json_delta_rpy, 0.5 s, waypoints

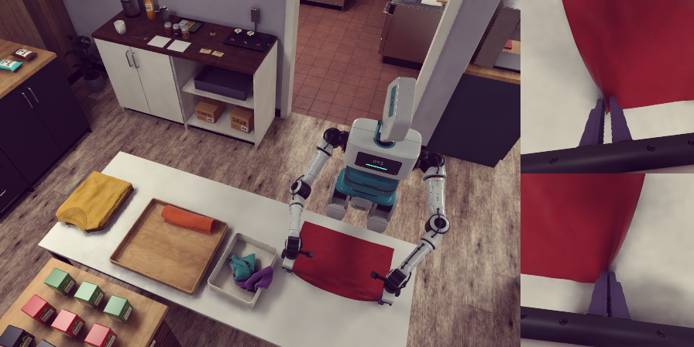R 611 -267 14, 1 0 -100, 100 -2 1, 3. L 607 191 14, 0 0 -100, -100 2 0, 11. Base. Camera 1395 -118 1721, -60 -23 -77, -35 94 -1

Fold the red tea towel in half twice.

{"right": {"position": {"x": -2.3, "y": -0.8, "z": -2.0}, "rotation": {"roll": 0.0, "pitch": 0.2, "yaw": -0.1}}, "left": {"position": {"x": -0.7, "y": 0.5, "z": -1.1}, "grip": 0.00}, "base": {"forward": -0.1, "left": 0.0, "turn_left": 0.0}}
